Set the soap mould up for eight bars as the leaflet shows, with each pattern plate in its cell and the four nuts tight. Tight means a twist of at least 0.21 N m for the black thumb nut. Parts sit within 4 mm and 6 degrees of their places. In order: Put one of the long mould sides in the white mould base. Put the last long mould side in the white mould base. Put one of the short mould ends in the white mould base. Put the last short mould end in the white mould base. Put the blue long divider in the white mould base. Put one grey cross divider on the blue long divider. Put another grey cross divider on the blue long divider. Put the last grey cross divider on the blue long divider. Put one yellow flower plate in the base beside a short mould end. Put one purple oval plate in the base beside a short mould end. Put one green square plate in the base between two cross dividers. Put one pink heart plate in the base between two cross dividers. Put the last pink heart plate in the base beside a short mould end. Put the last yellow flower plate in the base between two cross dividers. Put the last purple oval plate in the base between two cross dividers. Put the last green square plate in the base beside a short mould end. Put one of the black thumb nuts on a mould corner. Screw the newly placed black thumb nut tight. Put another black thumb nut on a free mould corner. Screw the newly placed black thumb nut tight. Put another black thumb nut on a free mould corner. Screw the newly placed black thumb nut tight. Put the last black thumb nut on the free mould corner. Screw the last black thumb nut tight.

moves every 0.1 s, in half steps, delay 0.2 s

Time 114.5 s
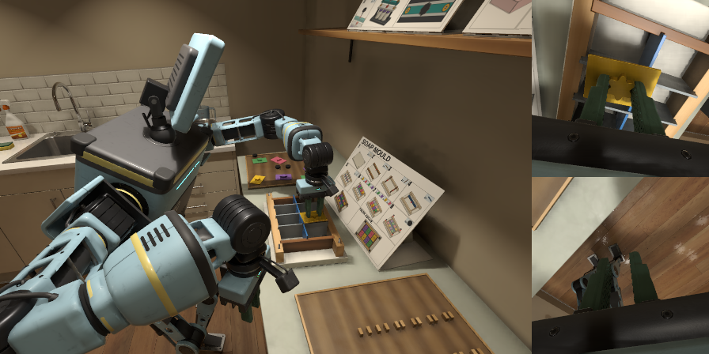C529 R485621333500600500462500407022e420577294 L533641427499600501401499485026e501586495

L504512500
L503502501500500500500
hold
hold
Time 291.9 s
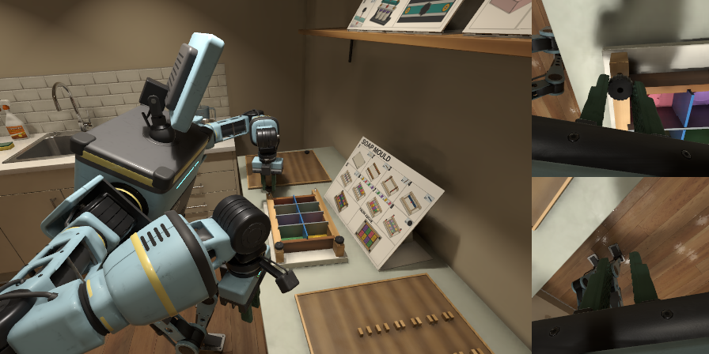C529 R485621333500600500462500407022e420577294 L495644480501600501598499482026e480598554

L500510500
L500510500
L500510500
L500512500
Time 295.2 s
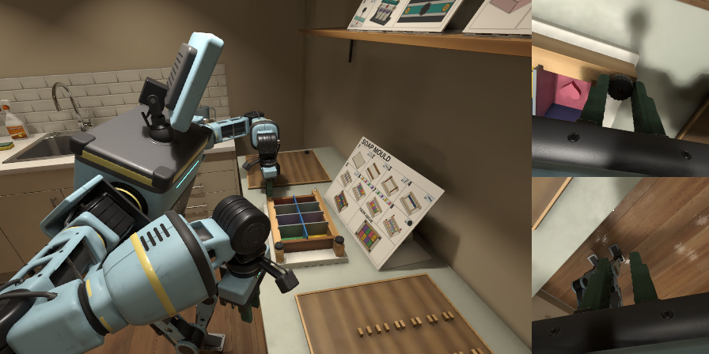C529 R485621333500600500462500407022e420577294 L495649480500600501503499600026e479601554

L502502499500616500500
L502502499500616500500
L500502500500608500500
L500502500500568500500e500496500
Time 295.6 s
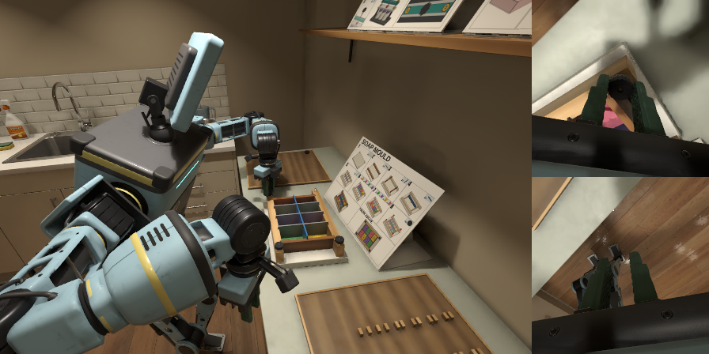C529 R485621333500600500462500407022e420577294 L495649480500600501580499561026e479601554

hold
hold
hold
L502504499499452498515
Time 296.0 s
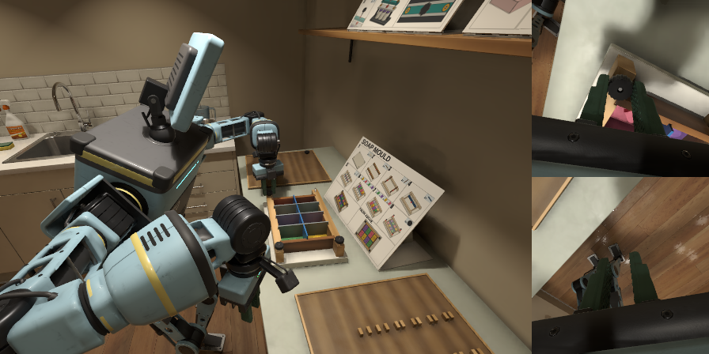C529 R485621333500600500462500407022e420577294 L495649480500600501594500534026e479600554

L502504499499406498509
L502504499499388498500
L500502500500388500500e500496500
L500500500500388500500
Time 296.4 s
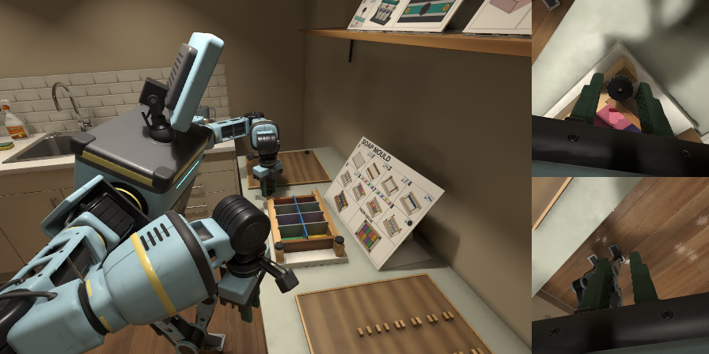C529 R485621333500600500462500407022e420577294 L495649480501600501553499585035e479601554

L500500500500388500500
L500500500500388500500
L500500500500388500500e500498500
L500500500500388500500
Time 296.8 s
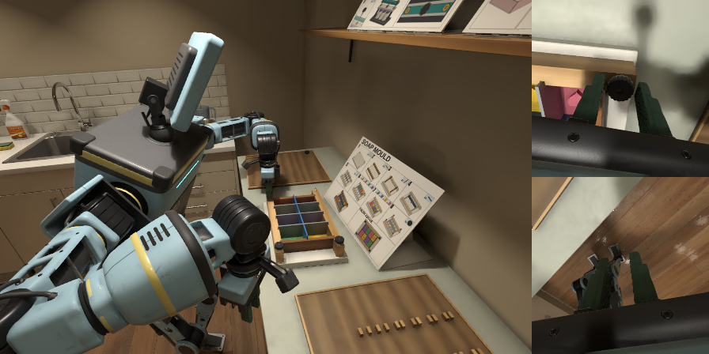C529 R485621333500600500462500407022e420577294 L495649480500600501471499596035e479601554

L500500500500386500500
L500500500500384500500
L500500500500382500500e502496499
L500500500500382500500
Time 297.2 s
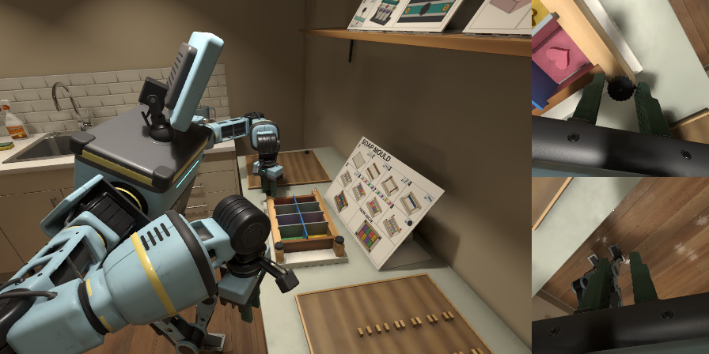C529 R485621333500600500462500407022e420577294 L495649480500600501408500539035e479601554

L500500500500382500500
L500500500500382500500
L500500500500384500500e500496500
L500500500500384500500
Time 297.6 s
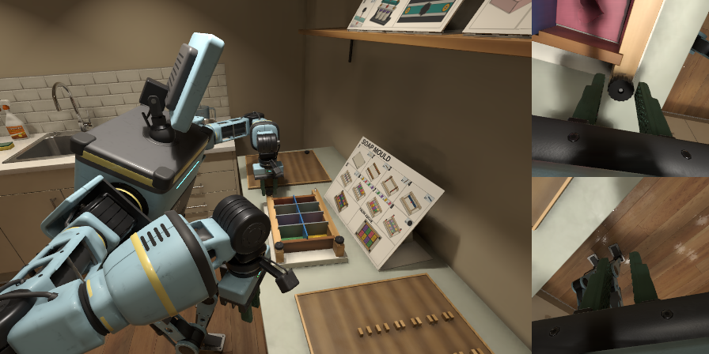C529 R485621333500600500462500407022e420577294 L495649480500600501407501462035e479601554

L500500500500384500500
L500500500500382500500
L500500500499382498500e498496504
L500500500499384498500
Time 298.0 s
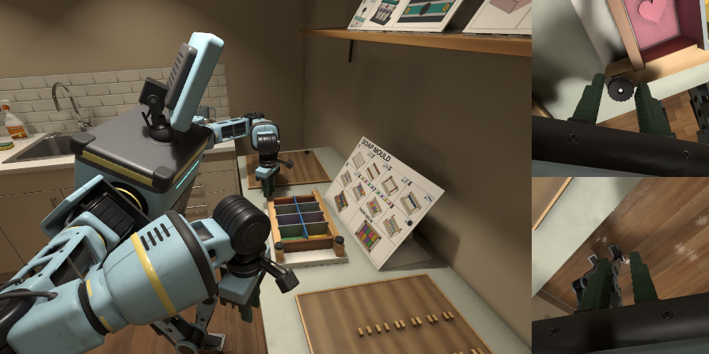C529 R485621333500600500462500407022e420577294 L495649480500600501471501404035e479601554

L500500500498382501500
L500500500498384501500
L500500500500388500500e499496503
L500500500500388500500
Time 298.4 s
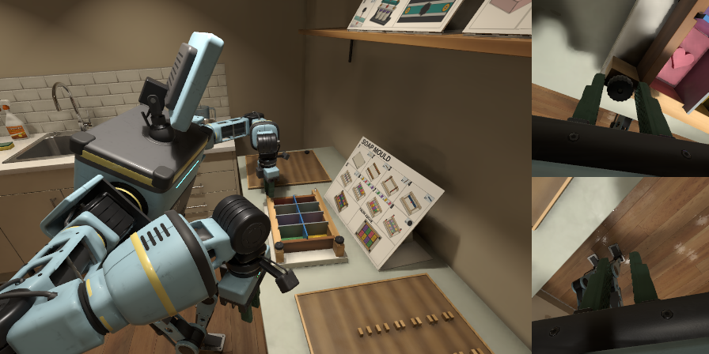C529 R485621333500600500462500407022e420577294 L495649480500600501564500423035e479602554

L500500500500388500500
L500500500500410500500
L500500500500454500500
hold
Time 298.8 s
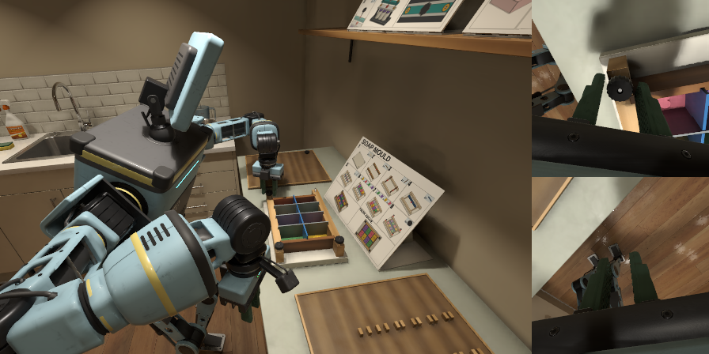C529 R485621333500600500462500407022e420577294 L495649480500600501598500481035e479601554

hold
L500500500500550500464
L499498498500598500500e502494499
L499498498500614500500
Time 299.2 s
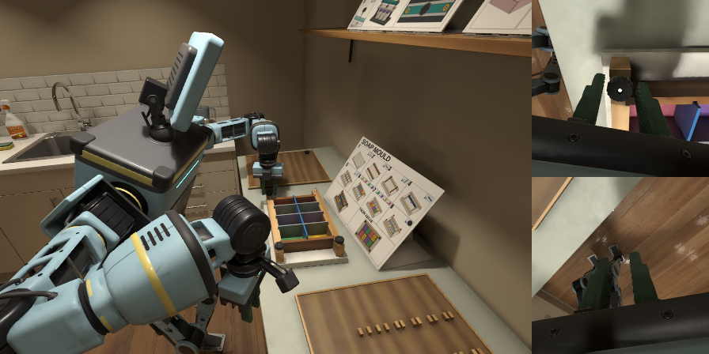C529 R485621333500600500462500407022e420577294 L495649480500600501596500472033e479602554

L499498498500614500500
L499498498500612500500
L500498500500612500500e500494500
L500498500500612500500
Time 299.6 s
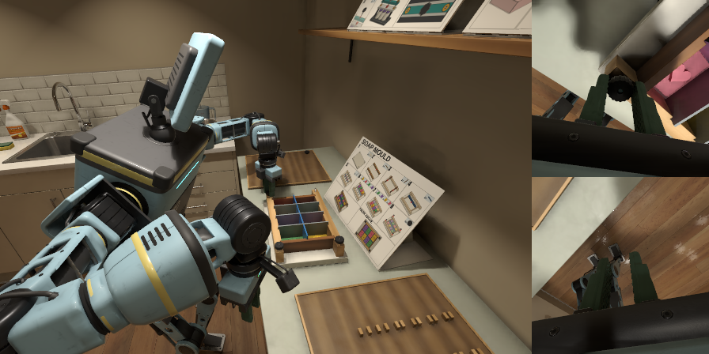C529 R485621333500600500462500407022e420577294 L495649480500600501532501405027e479602554

L500498500500612500500
L500498500500612500500
L500498500500616500500e500496500
L500498500500616500500
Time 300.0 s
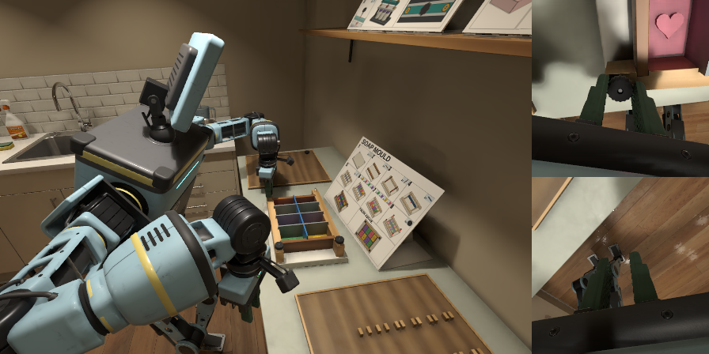C529 R485621333500600500462500407022e420577294 L495649480500600501459501409027e479601554

L500498500500616500500
L500498500500618500500
L500498500500618500500e499494503
L500498500500618500500
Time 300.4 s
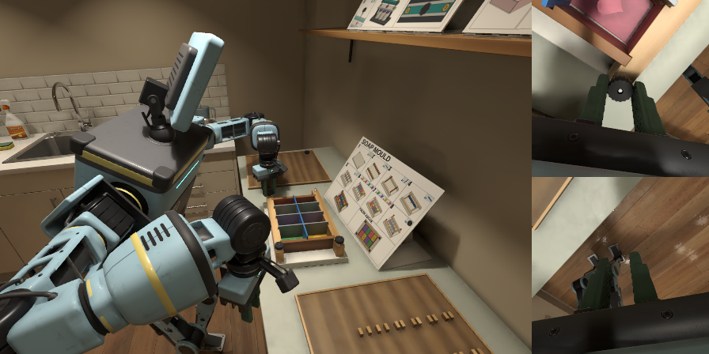C529 R485621333500600500462500407022e420577294 L495649480500600501401500486027e479602554

L500498500502618499500
L501498502500616500500
L501496502500616500500e500496500
L501496502502616499500
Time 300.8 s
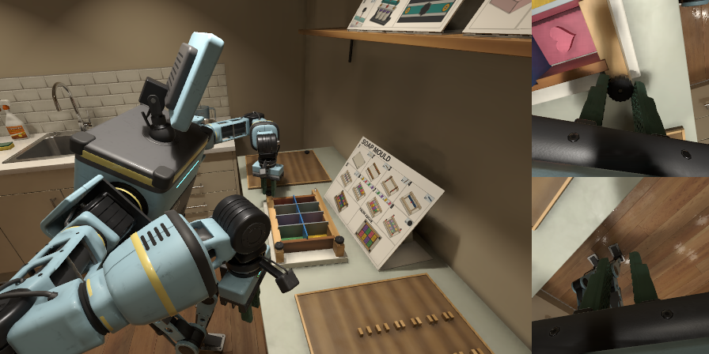C529 R485621333500600500462500407022e420577294 L495649480500600501420500560027e479601554

L500496500502618499500
L500496500502618499500e502494499
L502496499500618500500
L502496499500616500500
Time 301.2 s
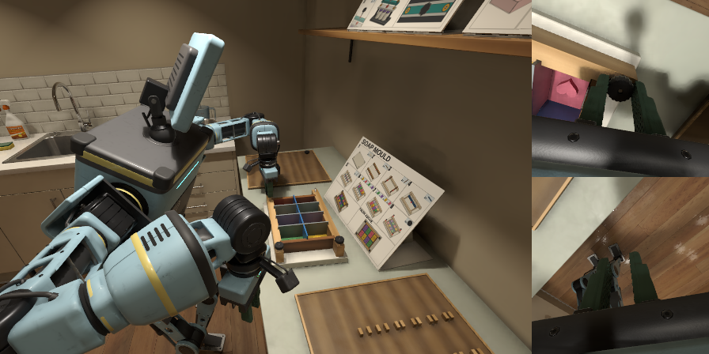C529 R485621333500600500462500407022e420577294 L495649480500600501496499600027e479601554

L502496499502612499500
L502496499500612500500e500494500
L502496499500612500500
L502496499500586500500
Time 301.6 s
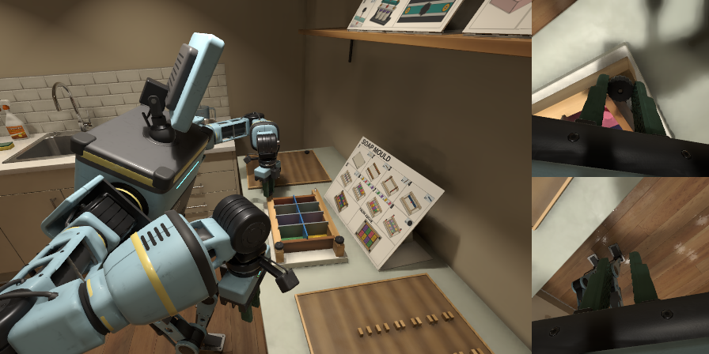C529 R485620333500600500462500407022e420577294 L495649480500600501580499560027e479601554

L502496499500542500500
hold
hold
L502494499499452498514
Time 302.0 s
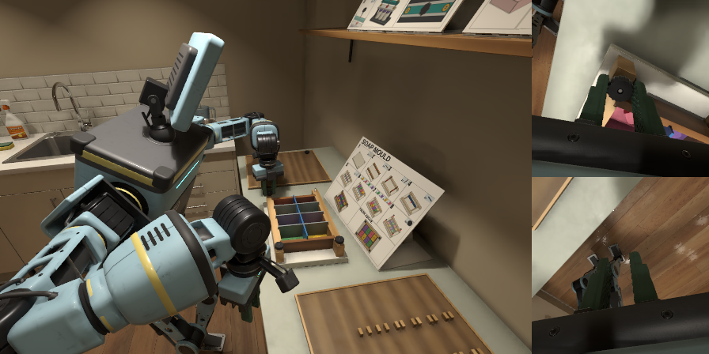C529 R485621333500600500462500407022e420577294 L495649480500600501594499534027e479601554

L502494499499404498509e500494500
L500494500500388500500
L498500501500388500500
L500500500500388500500
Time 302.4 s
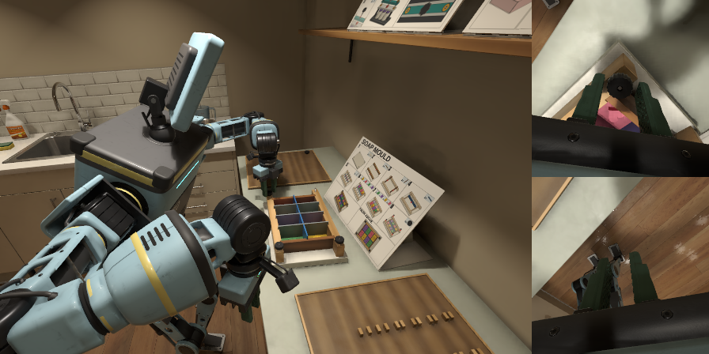C529 R485621333500600500462500407022e420577294 L495648480501600501561499579036e479600554

L500500500500388500500e502496499
L499500498500388500500
L499500498500384500500
L500500500498384501500
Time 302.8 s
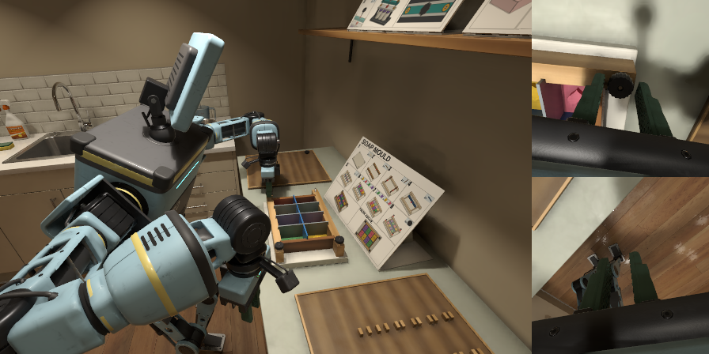C529 R485621333500600500462500407022e420577294 L495648480501600502480499598036e480600554

L500500500500384500500e499496503
L500500500500384500500
L500500500500382500500
L500502500500382500500
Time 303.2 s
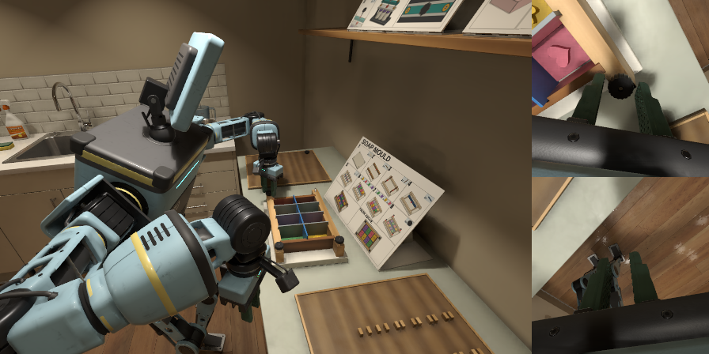C529 R485621333500600500462500407022e420577294 L495648480500600501412500547036e480600554

L500500500500382500500e499496503
L500500500500382500500
L500500500500382500500
L500500500500384500500
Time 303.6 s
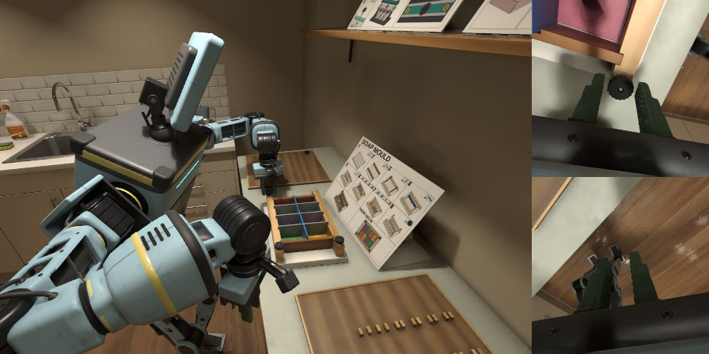C529 R485621333500600500462500407022e420577294 L495649480500600501413501450036e480600554

L500500500499384498500e498496504
L500500500499384498500
L500500500498386501500
L500500500498388501500
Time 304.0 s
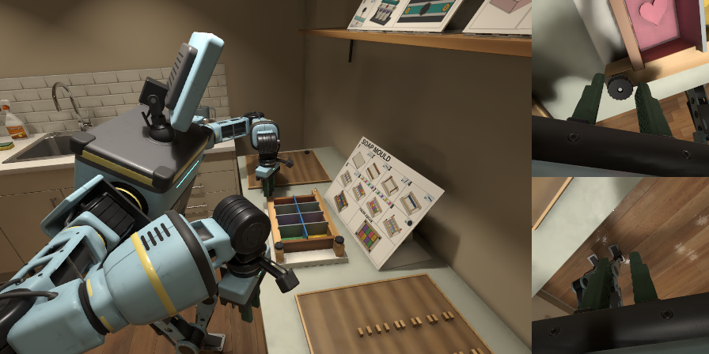C529 R485621333500600500462500407022e420577294 L495649480501600501473501404036e479600554

L500500500500388500500e499496503
L500500500500390500500
L500500500500390500500
L500500500500388500500
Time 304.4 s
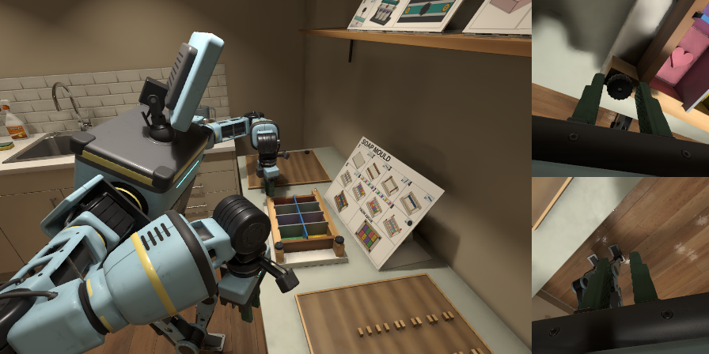C529 R485621333500600500462500407022e420577294 L495649480500600501554500416036e479600554

L500500500500388500500e502496499
L500500500500406500500
L500498500500450500500
L500498500500486500500
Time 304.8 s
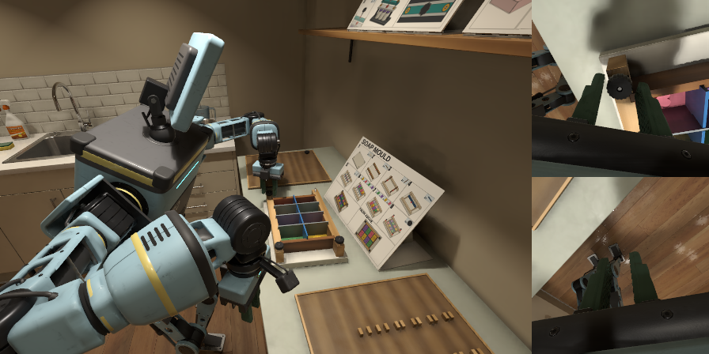C529 R485621333500600500462500407022e420577294 L495649480500600501598500480036e480600554

hold
hold
L498504501500548500464
L498506501500594500500
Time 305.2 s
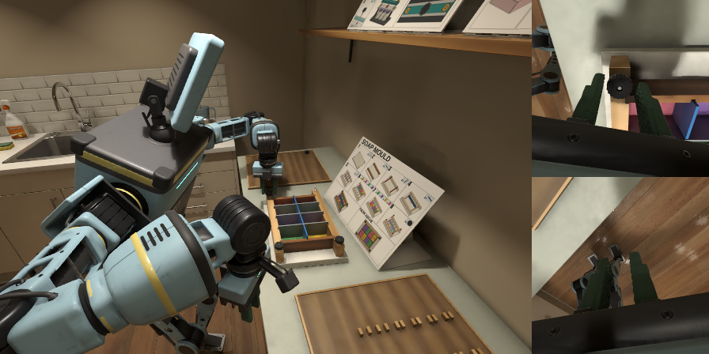C529 R485621333500600500462500407022e420577294 L495649480500600501598500482036e480600554

L498504501500610500500e498498501
L500502500500612500500
L500502500500612500500
L500502500500612500500
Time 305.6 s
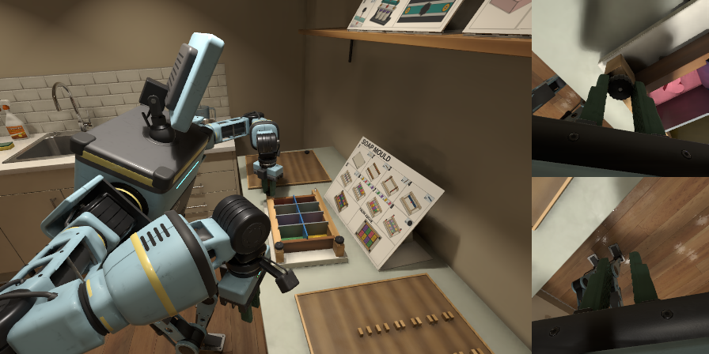C529 R485621333500600500462500407022e420577294 L495649480500600501553500415027e479600554

L500502500500612500500e500496500
L500502500500612500500
L500502500500610500500
L498502501500612500500
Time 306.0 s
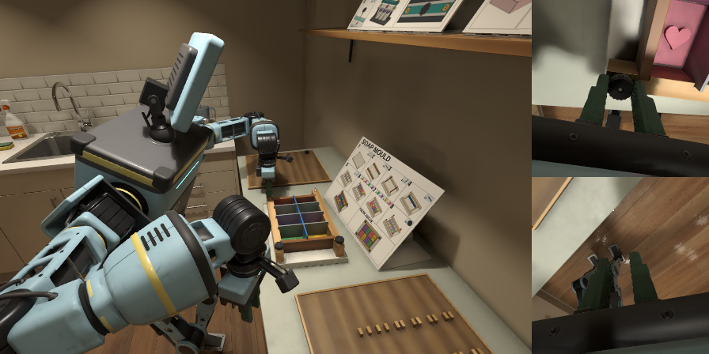C529 R485621333500600500462500407022e420577294 L495649480500600501481501402027e479600554

L498502501500612500500e501498497
L500502500502614499500
L500502500502618499500
L500502500500618500500e501498497
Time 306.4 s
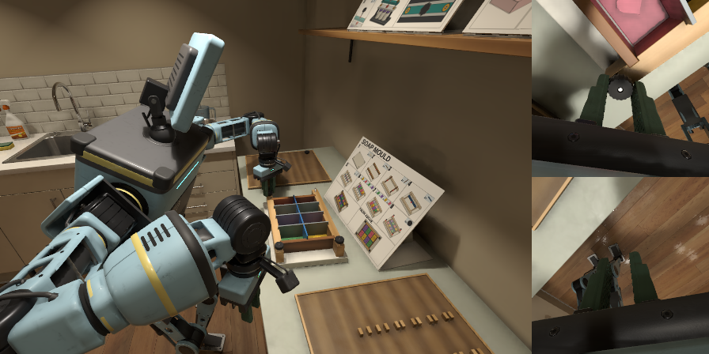C529 R485621333500600500462500407022e420577294 L495649480500600501413500450027e479601554

L498502501500618500500
L498502501502618499500
L500502500502618499500
L500502500500616500500e500496500
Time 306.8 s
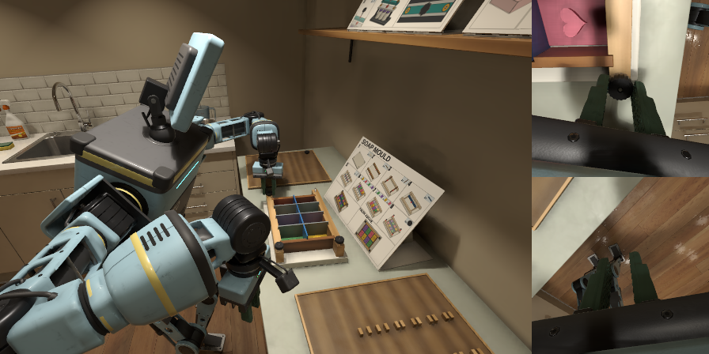C529 R485621333500600500462500407022e420577294 L495649480500600501411500546027e479601554

L500502500500618500500
L500502500500618500500
L500502500500616500500
L500500500502614499500e502496499
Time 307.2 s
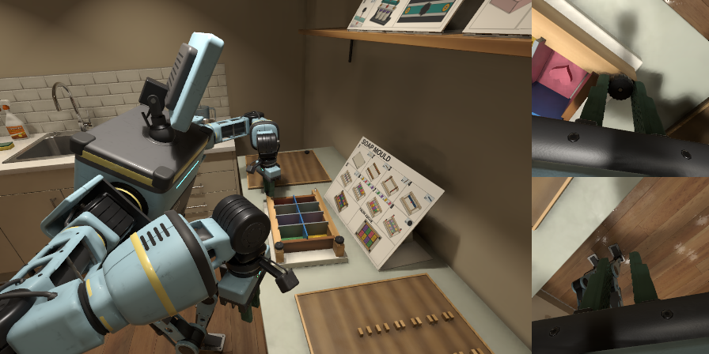C529 R485621333500600500462500407022e420577294 L495649480500600501470499595027e479601554

L500500500502612499500
L500500500500612500500
L500500500500612500500
L500500500502610499500e500496500
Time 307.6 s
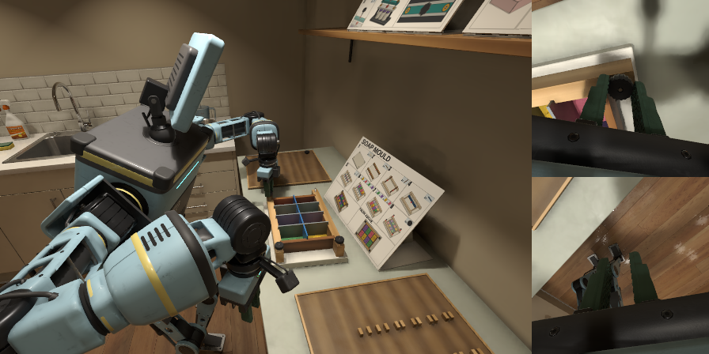C529 R485621333500600500462500407022e420577294 L495649480501600501561499579027e479601554

L500500500502598499500
L500500500500556500500
hold
hold
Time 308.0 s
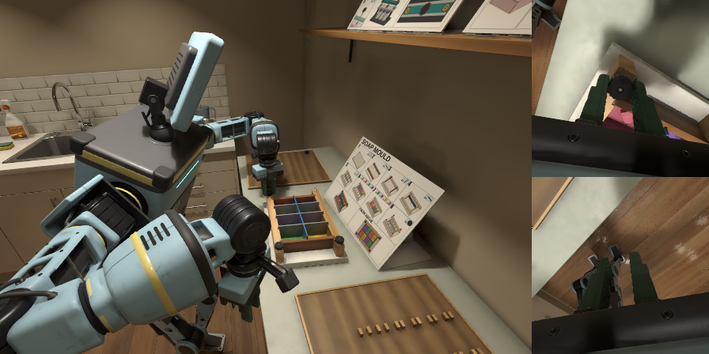C529 R485621333500600500462500407022e420577294 L495649480501600501594499535027e479600554

L500500500500452500514
L500500500500406500509
L500500500502388499500e503496498
L498500501500384500500
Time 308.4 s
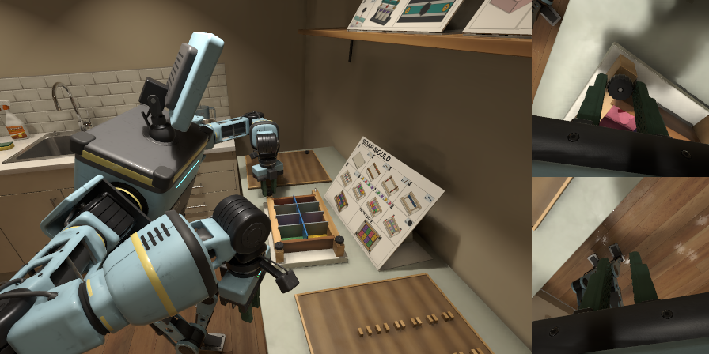C529 R485621333500600500462500407022e420577294 L495649480501600501570499572036e479601554

L500500500500382500500
L500500500500382500500
L500500500500384500500e500496500
L500500500500382500500
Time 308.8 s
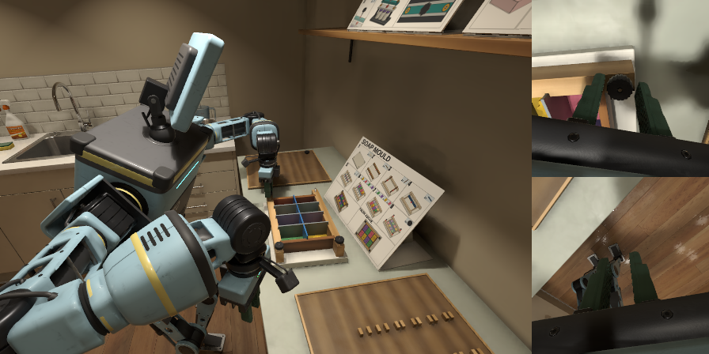C529 R485621333500600500462500407022e420577294 L495649480500600501499499600036e479601554

L500500500500382500500
L500500500500382500500
L500500500500384500500e499496503
L500500500500384500500
